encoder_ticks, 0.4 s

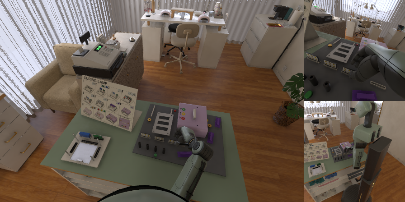R joints 45 3 104 34 -73 -14, 531 -233 66, 24 34 -91, 91 -41 9, 26, tips 20 34 149, 31 79 150, 8 78 150, -14 49 80. Torso joints 715. Base. Camera 109 -13 867, 69 -11 -72, -16 -99 0
2560,2076,3232,2440,1215,1891,26,20,34,149,31,79,150,8,78,150,-14,49,80,715,0,0,2048

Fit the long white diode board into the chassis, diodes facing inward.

2559,2075,3207,2440,1233,1879,11,20,42,149,31,70,150,8,71,150,-14,49,80,715,0,0,2048
